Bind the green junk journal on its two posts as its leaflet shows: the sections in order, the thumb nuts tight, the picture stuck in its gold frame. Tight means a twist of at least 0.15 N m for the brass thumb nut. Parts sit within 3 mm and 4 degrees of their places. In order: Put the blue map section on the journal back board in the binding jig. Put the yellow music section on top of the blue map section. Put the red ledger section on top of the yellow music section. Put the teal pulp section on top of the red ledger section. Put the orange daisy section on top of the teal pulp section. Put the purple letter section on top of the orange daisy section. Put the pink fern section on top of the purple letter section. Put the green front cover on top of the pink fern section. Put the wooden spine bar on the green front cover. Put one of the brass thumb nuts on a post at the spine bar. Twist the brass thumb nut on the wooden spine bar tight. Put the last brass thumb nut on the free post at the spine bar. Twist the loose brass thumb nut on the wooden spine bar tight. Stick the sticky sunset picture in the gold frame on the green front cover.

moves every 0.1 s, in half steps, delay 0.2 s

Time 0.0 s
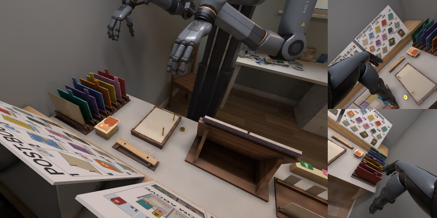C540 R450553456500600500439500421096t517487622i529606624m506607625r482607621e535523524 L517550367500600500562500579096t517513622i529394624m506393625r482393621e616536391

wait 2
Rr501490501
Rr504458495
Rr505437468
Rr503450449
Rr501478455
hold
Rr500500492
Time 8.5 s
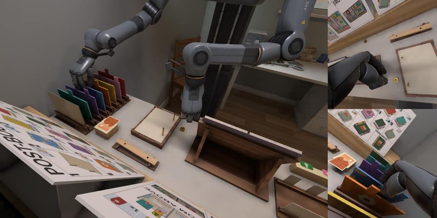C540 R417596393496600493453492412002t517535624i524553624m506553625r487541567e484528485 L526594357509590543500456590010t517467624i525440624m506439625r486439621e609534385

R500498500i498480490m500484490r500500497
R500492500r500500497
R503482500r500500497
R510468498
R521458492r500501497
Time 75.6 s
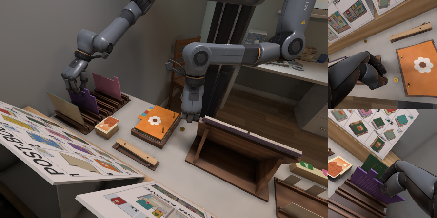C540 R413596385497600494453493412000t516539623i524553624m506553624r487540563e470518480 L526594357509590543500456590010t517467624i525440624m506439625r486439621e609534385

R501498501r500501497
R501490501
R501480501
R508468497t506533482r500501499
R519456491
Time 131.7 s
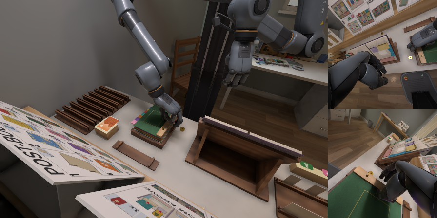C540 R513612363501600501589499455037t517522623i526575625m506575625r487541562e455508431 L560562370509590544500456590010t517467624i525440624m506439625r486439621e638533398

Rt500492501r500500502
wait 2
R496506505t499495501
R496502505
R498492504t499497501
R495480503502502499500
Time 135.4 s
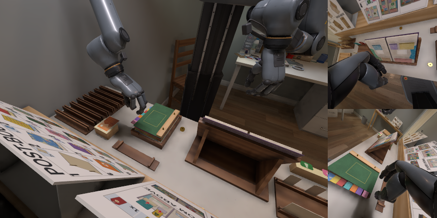C540 R478592355500600500587500451040t517519624i526575625m506575624r487540566e436473420 L579562356497590544475456586010t517467624i525440624m506439625r486439621e646533405

B518501550
L498500502 B514501538
R499498506 B509501524
hold
R496498506 L496498504
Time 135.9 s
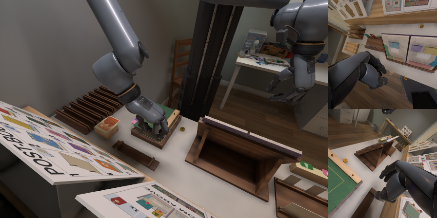C540 R496592329500600500595500469040t517519624i526575625m506575624r487540566e442473382 L594562349488589543459456580010t517467624i525440624m506439625r486439621e650533411

hold
R498500502
hold
hold
hold
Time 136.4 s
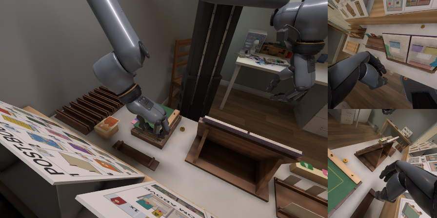C540 R495592329500600500595500469040t517519624i526575625m506575624r487540566e443473380 L594562350488590543458456580010t517467624i525440624m506439625r486439621e650533412

hold
hold
hold
Rt500496500i501505501m500495498
Rt500486501i502515502m500483487
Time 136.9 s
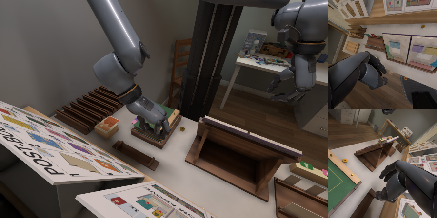C540 R496592329500600500595500469040t517519624i526575625m506575624r487540566e443473380 L594562350488590543458456580010t517467624i525440624m506439625r486439621e650533411

Rt500476500i502524500m500472469
Rt500475498i502523498m500476461
Rt500482497m500488467
Ri501506498m500497485
Rm500499494
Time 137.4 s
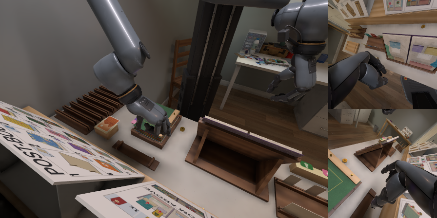C540 R496592329500600500595500469060t517496624i528599625m506547594r487540566e443473380 L594562349488590543458456580010t517467624i525440624m506439625r486439621e650533412

Rm500500497
Rt500502501i500499501m500500497
Rt500512502i499489502
Rt500516500i498484500
Rt500514496i499487498
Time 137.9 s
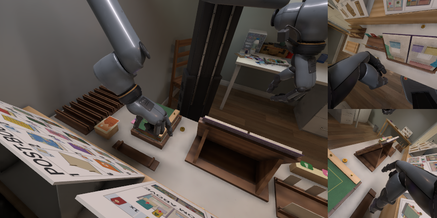C540 R496592329500600500595500469069t517489622i529604624m506544575r487540566e443473380 L594562349488590543458456580010t517467624i525440624m506439625r486439621e650533412

Rt500511491i499490492
Rt500512486i499489486
Rt500512488i499489487
Rt500511493i499490492
Rt500501500i500499500
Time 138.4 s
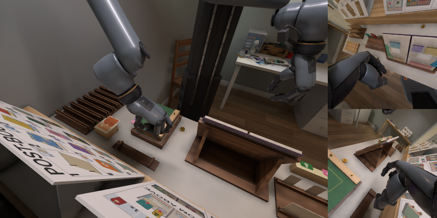C540 R496592329500600500595500469032t517513612i527579614m506544575r487540566e443473380 L594562350488590543458456580010t517467624i525440624m506439625r486439621e650533412

Rt501511497i499490496m500500497r500500498
Rt501502499i500498499m500500499r500500501
Rt501509497i499490496m500500499r500500499
Rt500497501i500502502m500500502r500500501
R504502506500496500500t500501500i500497500m500500501
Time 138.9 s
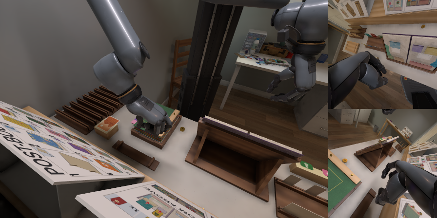C540 R496592329500600500595500469017t518524607i526570608m506544573r487540566e443473380 L594562350488590543458456580010t517467624i525440624m506439625r486439621e650533412

R513502513500490500500t499496501i500504502m500500501
R524506526500482500500
R537510538500472500500
R548516549500462500500
R554518556500454500500
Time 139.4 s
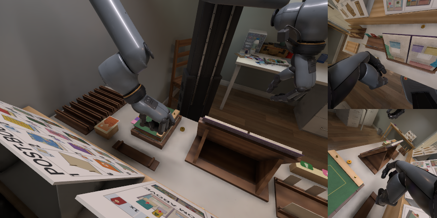C540 R498592332500600500597500476018t517522608i526570609m506544575r487540567e443474379 L594562349488590543458456580010t517467624i525440624m506439625r486439621e650533412

R556524560500452500500
R556530558500450500500
R554536556500450500500
R552542557500450500500e526550474
R552548555500450500500e532556470
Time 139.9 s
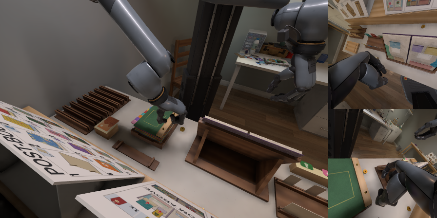C540 R514599348500600500597500523019t517522608i526571609m506544575r487540567e445483377 L594562350488590543458456580010t517467624i525440624m506439625r486439621e650533412

R550550551500452500500
R544548549500454500500
R535542544500460500500
R528532534500470500500
R519520521500480500500
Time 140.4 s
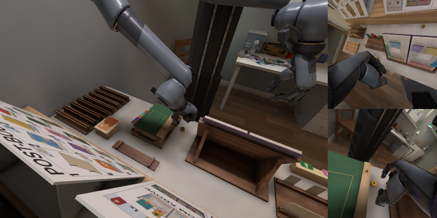C540 R527612363501600500577499563019t517522608i526571609m506544575r487540567e454498370 L594562349488590543458456580010t517467624i525440624m506439625r486439621e650534411

R511510511500488500500
R504504504
hold
hold
R500502500
R500510498
